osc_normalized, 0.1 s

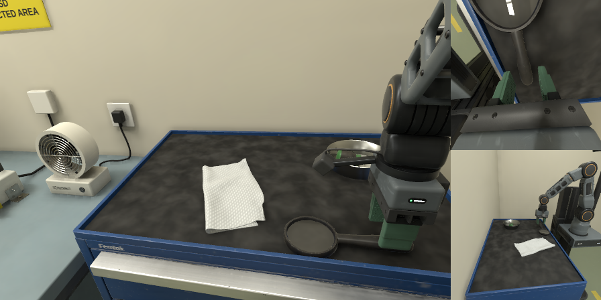R 12 -333 41, 0 0 -100, 0 -100 0, 44. Camera 163 5 343, 23 -86 -46, -97 -21 -8

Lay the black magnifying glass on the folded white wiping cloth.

[0.002, -0.003, -0.048, 0.000, 0.000, 0.000, -0.10]
